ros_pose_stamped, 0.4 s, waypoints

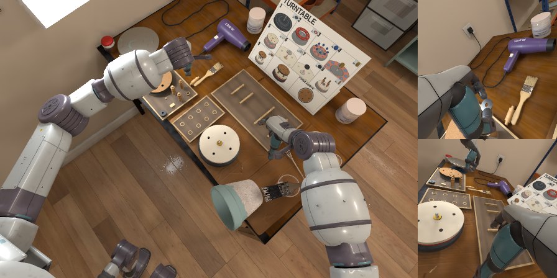R 849 -210 853, -12 13 -98, 74 68 0, 85, tips 21 -14 152, 21 130 153, 9 54 93. L 975 227 865, 0 1 -100, -77 -64 -1, 12, tips 24 -34 133, 26 -80 135, 8 -54 85. Base. Camera 481 -184 1695, 29 18 -94, 51 -86 -1
right_pose: {position: {x: 0.8488, y: -0.2103, z: 0.8529}, orientation: {x: -0.401, y: -0.912, z: -0.033, w: 0.080}}
right_gripper: {position: 0.0849}
right_thumb: {thumb_x: 0.0214, thumb_y: -0.0136, thumb_z: 0.1519}
right_index: {index_x: 0.0214, index_y: 0.1296, index_z: 0.1527}
right_middle: {middle_x: 0.0089, middle_y: 0.0539, middle_z: 0.0927}
left_pose: {position: {x: 0.9748, y: 0.2272, z: 0.8650}, orientation: {x: -0.905, y: 0.425, z: 0.001, w: 0.005}}
left_gripper: {position: 0.0123}
left_thumb: {thumb_x: 0.0243, thumb_y: -0.0343, thumb_z: 0.1334}
left_index: {index_x: 0.0259, index_y: -0.0798, index_z: 0.1353}
left_middle: {middle_x: 0.0085, middle_y: -0.0542, middle_z: 0.0850}
base: {forward: 0.0000, left: 0.0000, turn_left: 0.000}

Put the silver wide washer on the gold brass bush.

right_pose: {position: {x: 0.8490, y: -0.2102, z: 0.8540}, orientation: {x: -0.401, y: -0.912, z: -0.033, w: 0.080}}
right_thumb: {thumb_x: 0.0215, thumb_y: -0.0132, thumb_z: 0.1525}
right_index: {index_x: 0.0214, index_y: 0.1298, index_z: 0.1526}
right_middle: {middle_x: 0.0089, middle_y: 0.0539, middle_z: 0.0928}
left_pose: {position: {x: 0.9318, y: 0.1732, z: 0.8661}, orientation: {x: -0.853, y: 0.521, z: 0.001, w: 0.001}}
left_gripper: {position: 0.0000}
left_thumb: {thumb_x: 0.0243, thumb_y: -0.0369, thumb_z: 0.1321}
left_index: {index_x: 0.0269, index_y: -0.0748, index_z: 0.1333}
left_middle: {middle_x: 0.0085, middle_y: -0.0552, middle_z: 0.0830}
base: {forward: 0.0000, left: 0.0001, turn_left: 0.000}
